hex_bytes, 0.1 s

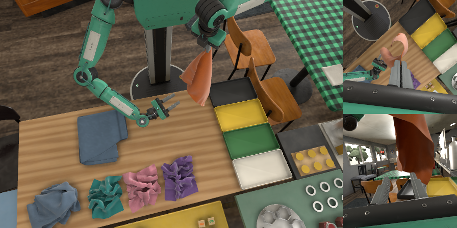R 58 1111 586, 83 -26 49, 50 0 -86, 42. L 158 697 587, 13 98 17, 79 0 -62, 2. Base. Camera 1293, 3 91 41, 100 -3 0

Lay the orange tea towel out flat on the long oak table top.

7F48048938008008009ED800800800800800800F8F800800800
